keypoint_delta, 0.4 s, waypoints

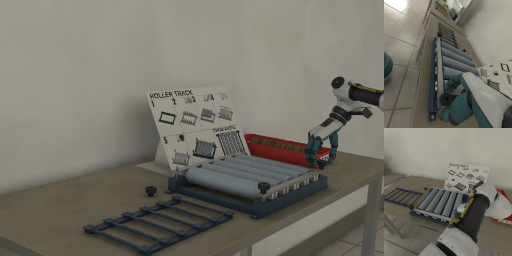R 436 440 1793, -1 100 0, -92 -1 -40, 47, tips 15 16 124, 24 78 125, 6 78 125, -10 40 66, -21 39 59. Base. Camera 532, 1 19 98, 100 -5 0

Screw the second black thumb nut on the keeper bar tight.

R500501500504499504499499496t500500500i500500500m500500500r500500500l500500499 B500500500
